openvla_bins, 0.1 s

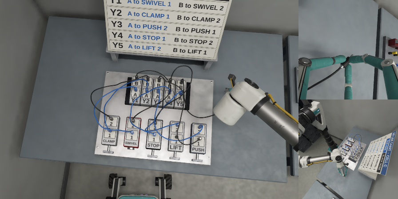R 380 -32 1030, 48 -21 85, 86 33 -40, 9, tips 0 -13 199, 7 4 198, -10 6 199. Base. Camera 1083, -1 -24 -97

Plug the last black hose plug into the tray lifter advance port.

129 130 125 128 130 140 0 128 128 128 128 128 128 128 128 128 128 128 128
